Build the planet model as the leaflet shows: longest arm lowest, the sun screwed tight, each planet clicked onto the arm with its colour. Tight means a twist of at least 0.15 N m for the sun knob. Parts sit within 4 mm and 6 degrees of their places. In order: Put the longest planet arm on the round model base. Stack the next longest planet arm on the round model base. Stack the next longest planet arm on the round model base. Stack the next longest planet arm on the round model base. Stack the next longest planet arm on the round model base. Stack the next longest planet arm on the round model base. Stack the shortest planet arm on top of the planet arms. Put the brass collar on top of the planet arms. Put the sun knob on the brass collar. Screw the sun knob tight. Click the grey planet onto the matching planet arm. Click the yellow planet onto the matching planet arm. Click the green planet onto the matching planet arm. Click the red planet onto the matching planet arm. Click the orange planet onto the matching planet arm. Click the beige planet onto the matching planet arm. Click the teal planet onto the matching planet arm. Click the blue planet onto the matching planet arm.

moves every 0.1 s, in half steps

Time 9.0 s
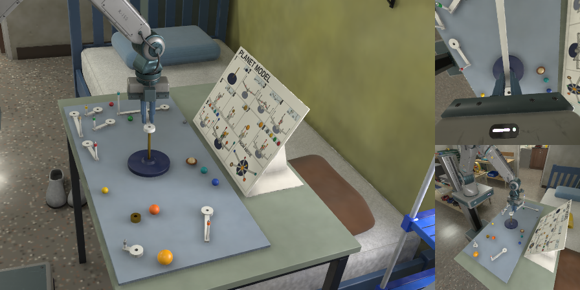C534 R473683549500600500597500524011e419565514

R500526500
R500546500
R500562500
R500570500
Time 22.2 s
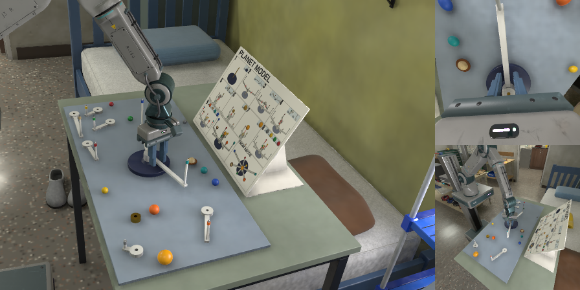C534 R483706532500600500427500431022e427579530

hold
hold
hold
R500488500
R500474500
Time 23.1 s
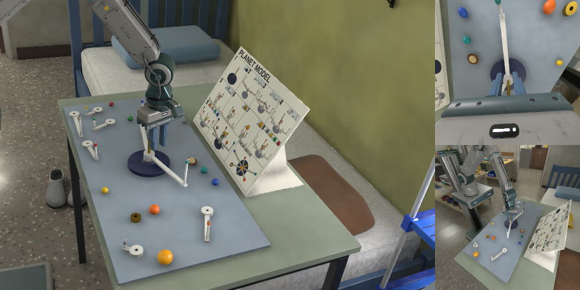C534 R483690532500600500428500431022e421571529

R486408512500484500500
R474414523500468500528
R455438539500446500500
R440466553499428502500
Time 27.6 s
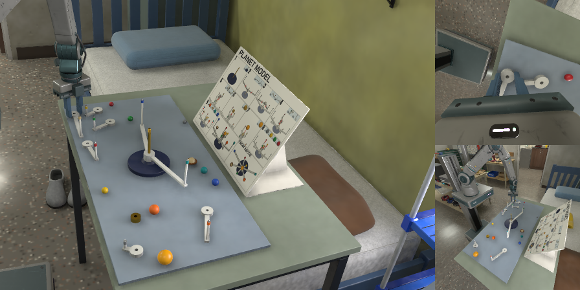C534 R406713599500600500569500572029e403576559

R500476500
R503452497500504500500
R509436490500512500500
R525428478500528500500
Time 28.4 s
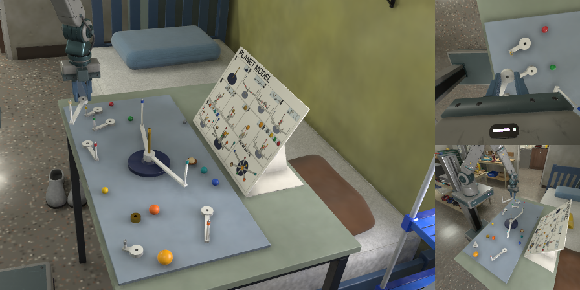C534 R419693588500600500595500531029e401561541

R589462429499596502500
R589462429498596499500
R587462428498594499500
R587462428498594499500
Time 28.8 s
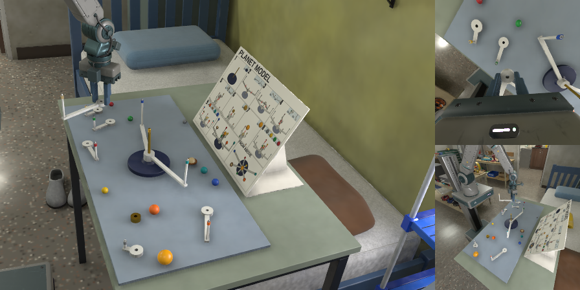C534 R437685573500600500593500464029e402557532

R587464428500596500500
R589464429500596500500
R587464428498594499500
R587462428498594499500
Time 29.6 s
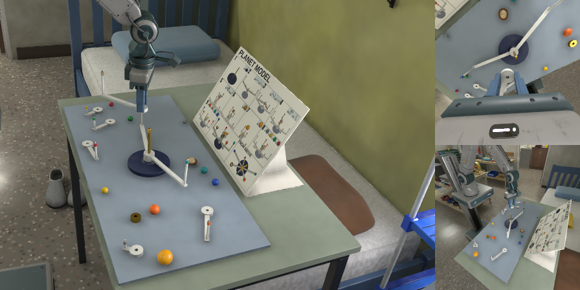C534 R471670545499600501490500401029e406557525

R540492466499544498500
R522506482500524500500
R509514492500510500500
R503514497
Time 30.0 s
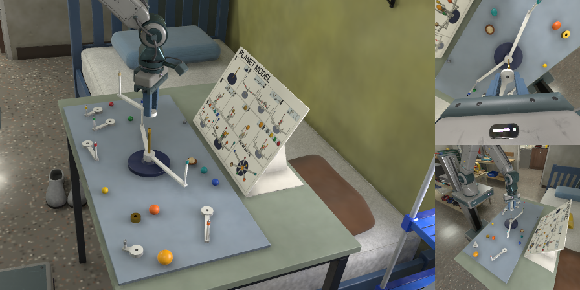C534 R477671540500600500469500405029e408559525

hold
R500502500500500500500
R500500500
hold
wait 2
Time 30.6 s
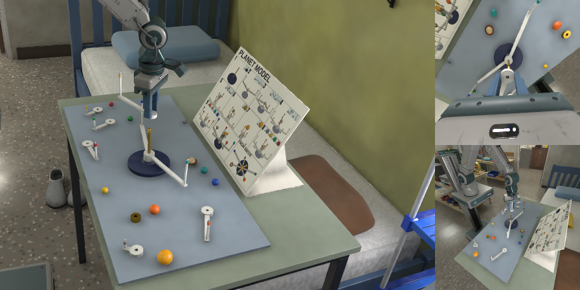C534 R477672540500600500469500405029e409559525

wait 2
R498510499
R497522497
R497536495
R495542494
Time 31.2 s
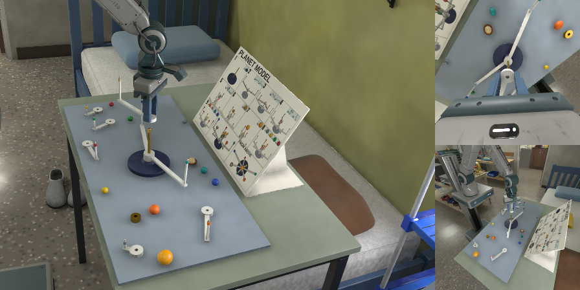C534 R476675540500600500469500405029e410560526

R497536497
R498526499
R500518500
R500512500
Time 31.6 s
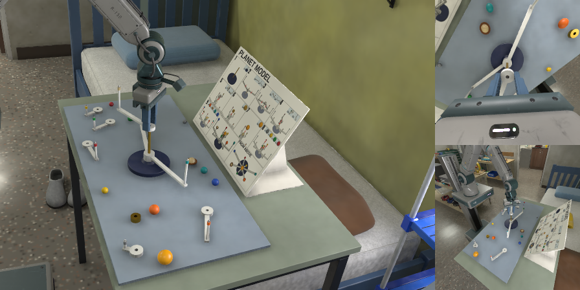C534 R476682539500600500469500405029e413563526

R501506498
hold
hold
R500510500
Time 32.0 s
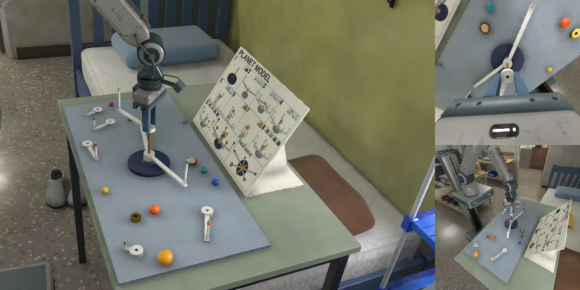C534 R476682539500600500469500405029e413563526

R500520500
R501538498
R501550498
R501560498
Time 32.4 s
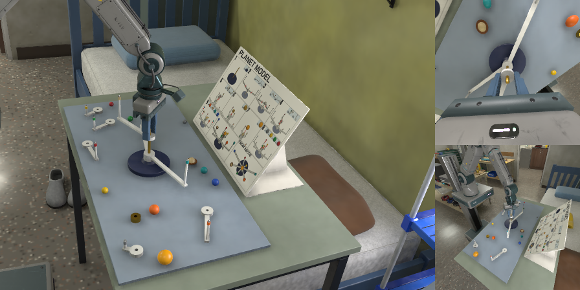C534 R476691539500600500469500405029e417566528

R501562498
R501554498
R501544498
R500530500
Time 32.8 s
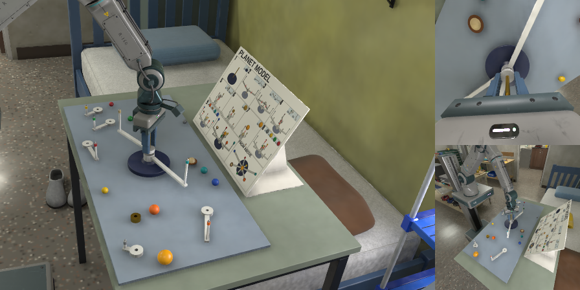C534 R476701539500600500469500405029e422573529

R500518500
hold
R500502500
hold
hold
R500500500
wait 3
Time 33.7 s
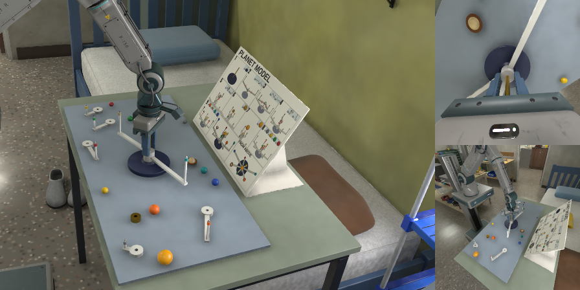C534 R476702539500600500469500405029e423574529

R500500500500500500514
R500500500500500500513
hold
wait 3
R500492500
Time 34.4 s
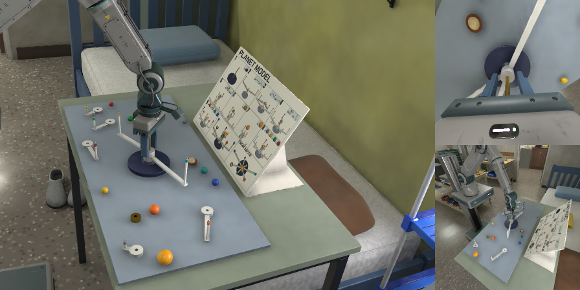C534 R476702539500600500469500405042e423574529

R501482498500500500508
R507470492500504500500
R517466480500510500500
R534476464500518500500
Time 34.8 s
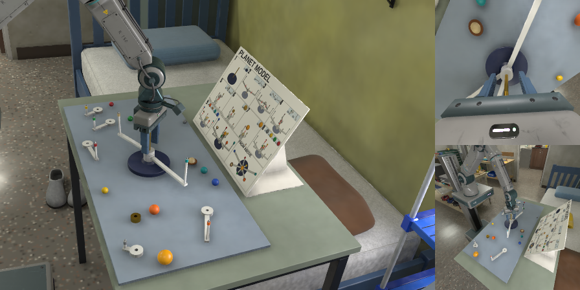C534 R477697538500600500466500406050e422571528

R549494448500526500500
R567508431500534500500
R578512417500540500500
R584512410500544500500
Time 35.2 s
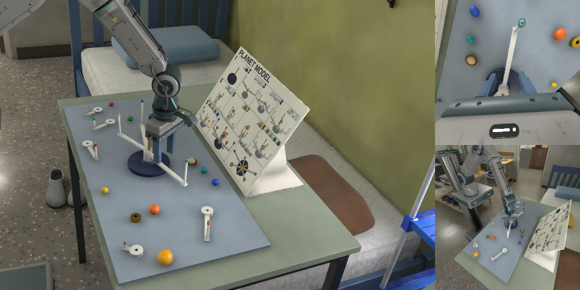C534 R490697525500600500446500416050e428576523

R586514409500546500500
R586514409500546500500
R586514411500544500500
R580512416498542499500
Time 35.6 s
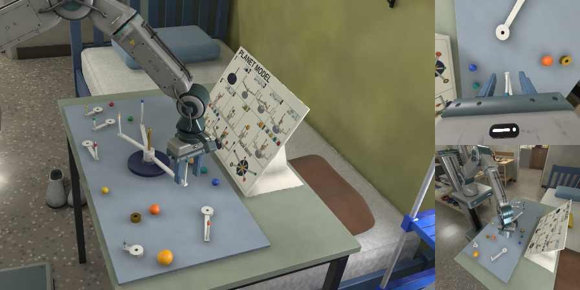C534 R507700506499600501422500438050e438589515

R571512423499538498500
R555514442501530498500
R541516456501520498500
R524520476500512500500
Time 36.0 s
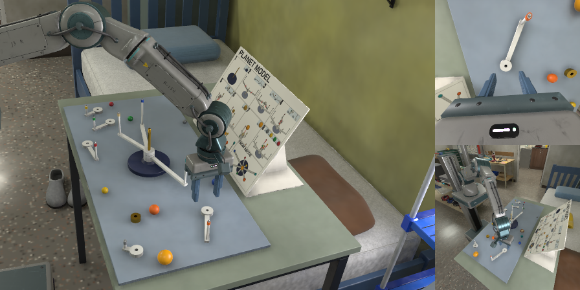C534 R519703493499600500410500456050e444601508

R511520491
R501514498
R500506500
hold
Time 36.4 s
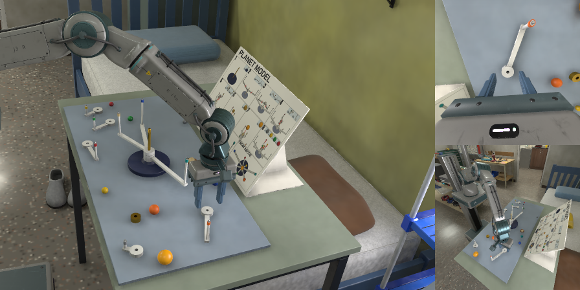C534 R521706492499600500409500459050e446604507

hold
hold
R500506500
R500514500
R498526501
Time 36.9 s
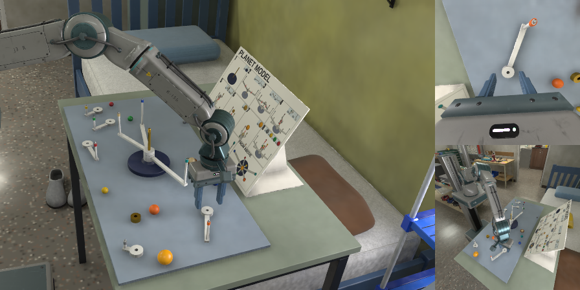C534 R521707492499600500409500458050e446605507

R498532501
R498530501
R500520500
R500510500
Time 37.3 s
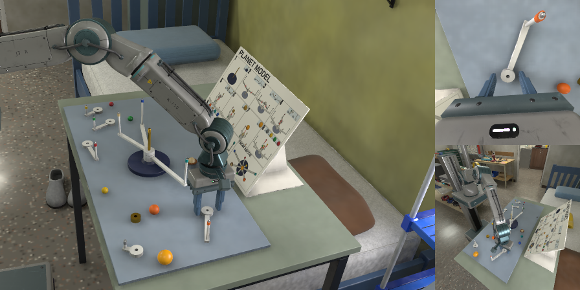C534 R520713492499600500409500458050e447608507

hold
hold
R500500500500500500460
R500500500500500500460
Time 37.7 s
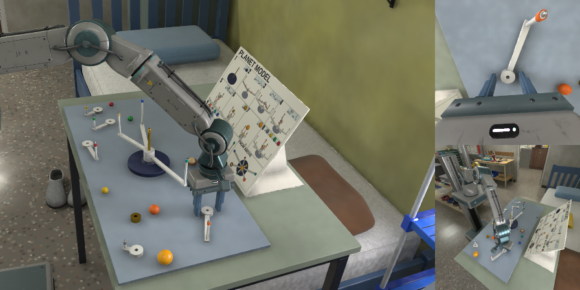C534 R520713492499600500409500458038e447609507

R500500500500500500462
hold
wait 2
R500490500
R500476500
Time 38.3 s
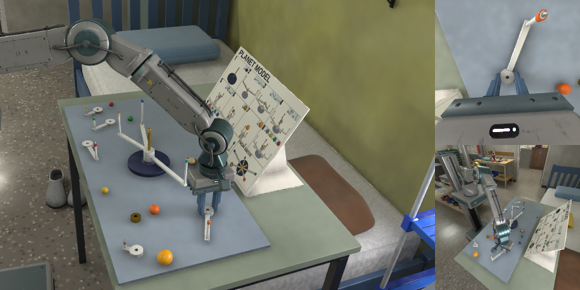C534 R520712492500600500409500459029e447609507

R500452500
R498432501
R494414506
R488408513
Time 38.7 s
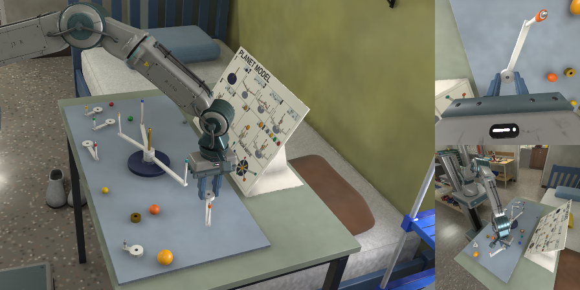C534 R520698493500600500409500458029e444600508

R475408526500502500500
R461414540
R443430558
R428446572499502502500
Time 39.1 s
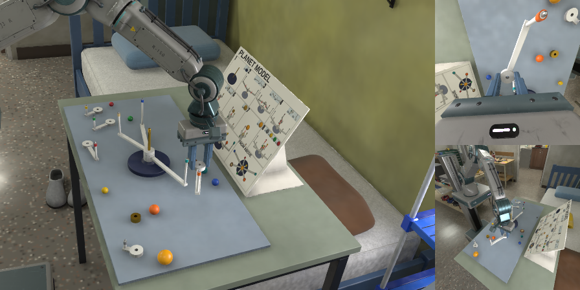C534 R510682502500600500409500459029e435584513

R418464584
R412476590500504500500
R409482592
R412482590500504500500
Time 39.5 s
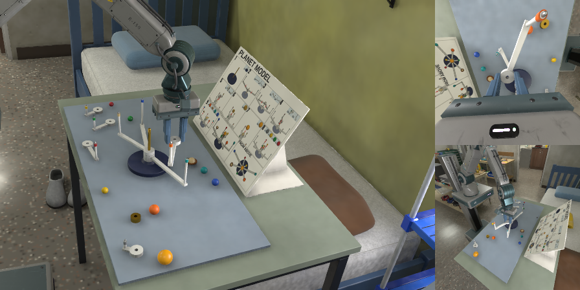C534 R493677520501600500408501461029e422570524

R418482584
R425486575499502502500
R440494559
R458502544
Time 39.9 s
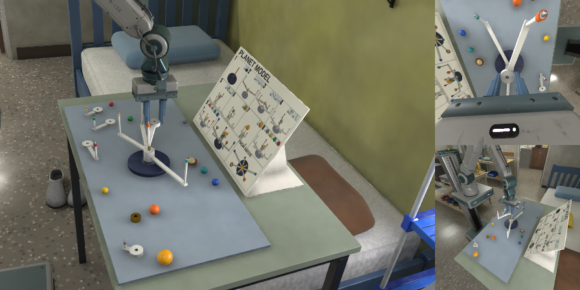C534 R479675535500600500407500463029e410562531

R478510525
R491516510
R498514501
R500508500
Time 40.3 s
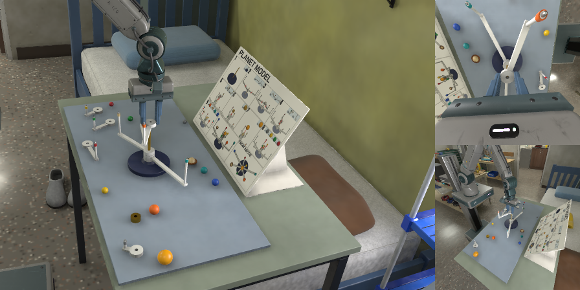C534 R477677537500600500407500463029e409562532

hold
hold
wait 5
R498506508
R493514515
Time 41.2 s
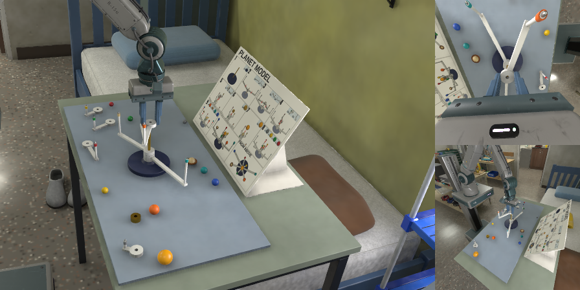C534 R477678537500600500407500463029e410562532

R493520515
R498520508
R499518502
R500514500
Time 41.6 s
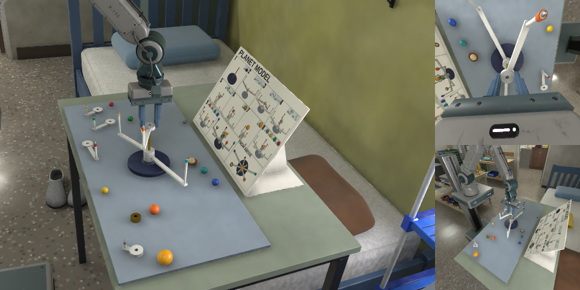C534 R476682539500600500407500463029e411564534

R500508500
R500504500
hold
hold
R500510500
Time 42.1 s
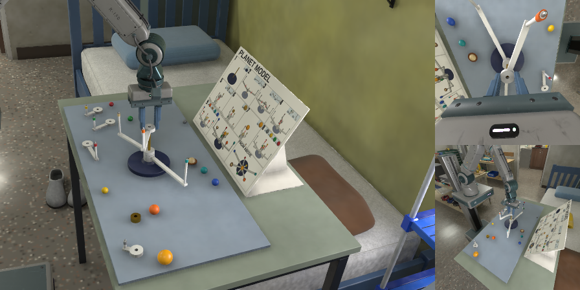C534 R476683540500600500407500463029e411565534

R500526500
R500546500
R500560500
R500564500
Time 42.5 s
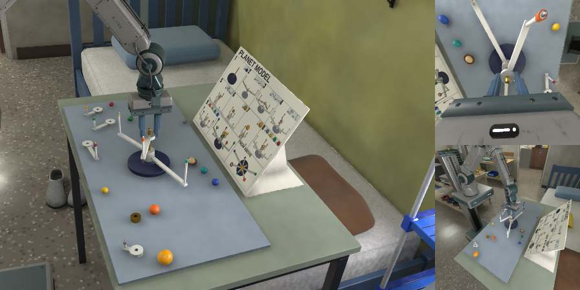C534 R476691540500600500407500463029e415569536

R500558500
R500540500
R500524500
hold
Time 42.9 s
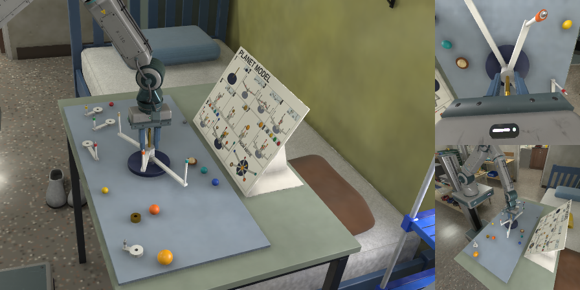C534 R476700540500600500407500463029e420574537

hold
hold
R500500500500500500515
R500500500500500500513
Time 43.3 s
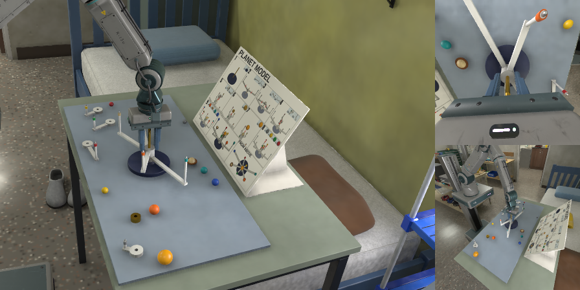C534 R476701540500600500407500463044e420574537

hold
hold
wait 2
R498488499
R498474499
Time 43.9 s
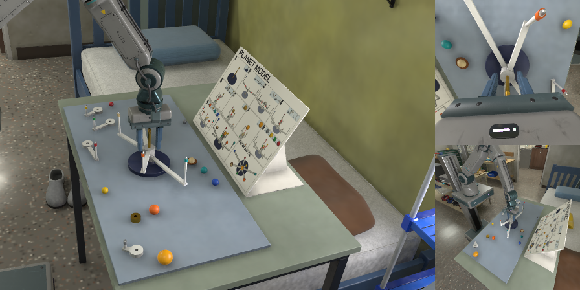C534 R476699540500600500407500463042e420574537

R500448500
R500426500
R489412503500498500500
R474412509500496500508
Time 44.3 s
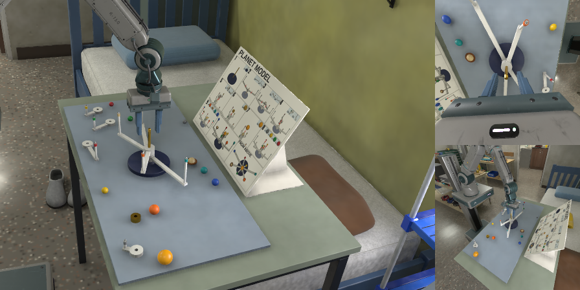C534 R474684540500600500408500462042e412566535

R453434517500496500500
R434464524500494500500
R411506531499492502500
R397536538499490502500
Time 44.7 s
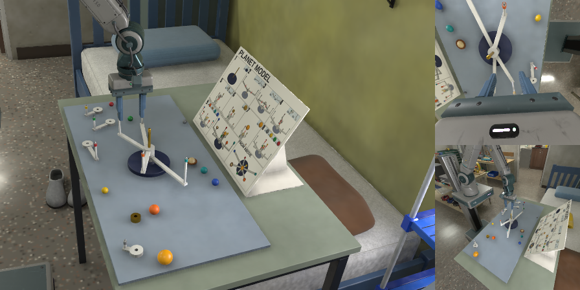C534 R459679546500600500409500458050e401557534

R387556541499488502500
R386560538500488500500
R388562537500490500500
R397564536500490500500
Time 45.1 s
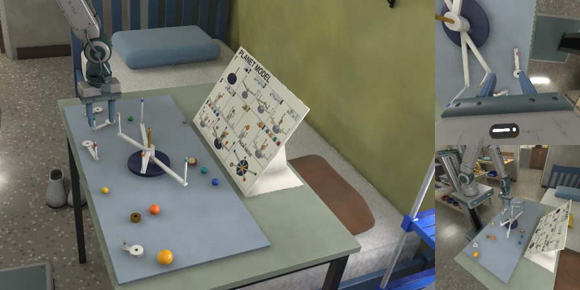C534 R437692554500600500413500451050e395556539

R420568528500492500500
R449568518
R475554507500498500500
R491534502
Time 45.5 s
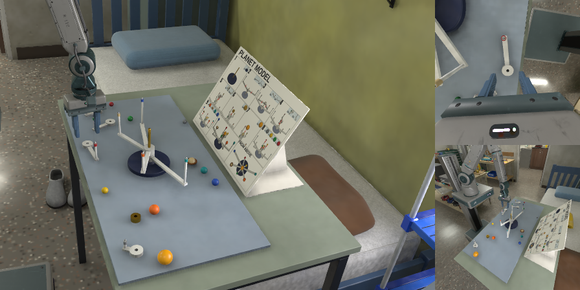C534 R427704557500600500415500448050e399562546

R498516501
R500508500
hold
hold
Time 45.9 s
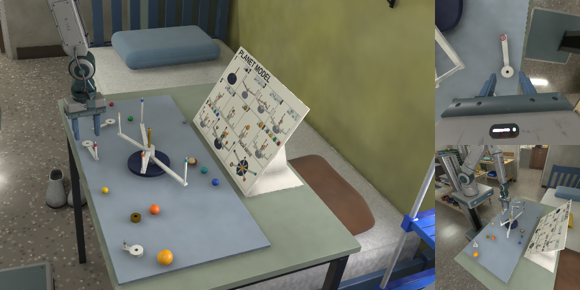C534 R427706557500600500415500448050e401564547

hold
R500506500
R502514501
R502528501
R499534502
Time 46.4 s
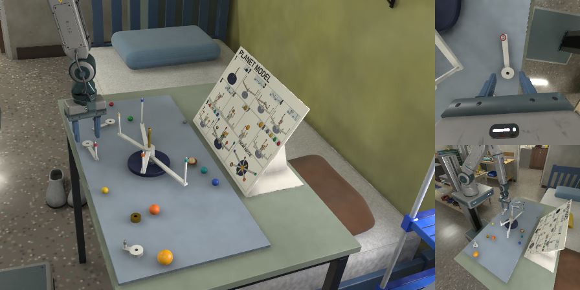C534 R427709557500600500415500448050e403566547

R499530502
R499520502
R500510500
R500504500
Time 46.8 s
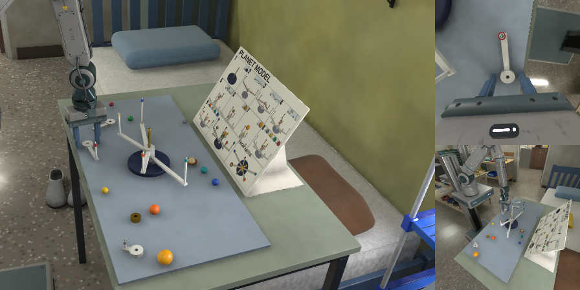C534 R427714558500600500415500448050e406570549

hold
R500500500500500500460
R500500500500500500460
R500500500500500500468
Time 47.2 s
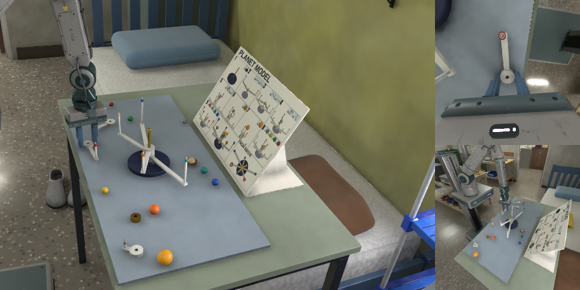C534 R427714558500600500415500448031e407570549

hold
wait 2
R500490500
R502478499500498500500
R512458493500486500500
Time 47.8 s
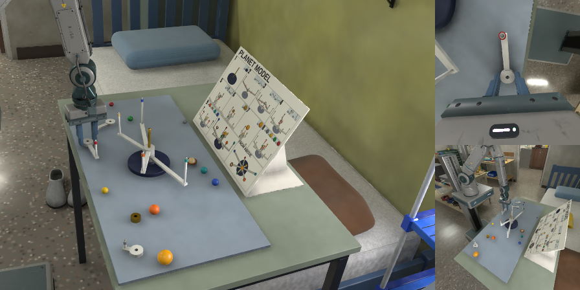C534 R427711557500600500415500447031e405568548

R526446489500468500500
R549438482499442502500
R570436475499420502500
R583432469500406500500
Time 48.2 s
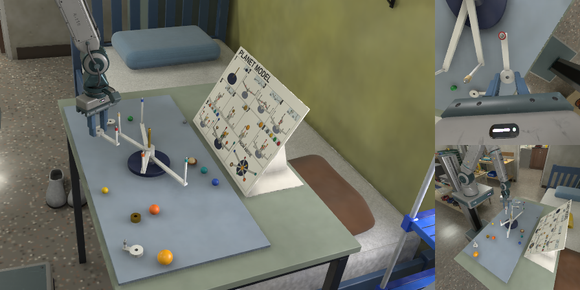C534 R438698553500600500447500415031e403561539

R587430468502402501500
R587428468500400500500
R590430467500398500500
R587430468500398500500
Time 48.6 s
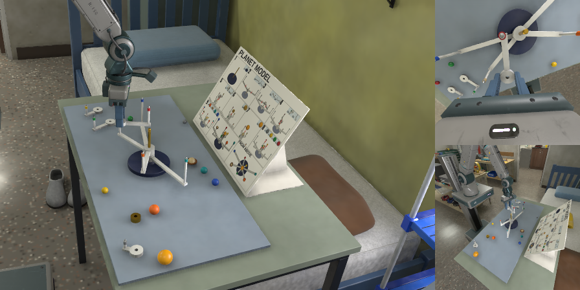C534 R456683547500600500516500401031e406556524

R587430468500400500500
R580436472500410500500
R568446475500422500500
R551464482500438500500
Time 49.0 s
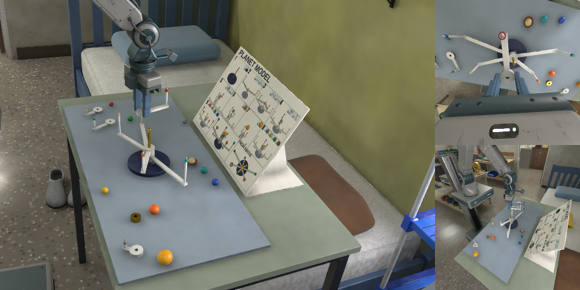C534 R472671541500600500570500428031e409556513

R538480486500456500500
R521498492500474500500
R509510497
R502512501500496500500
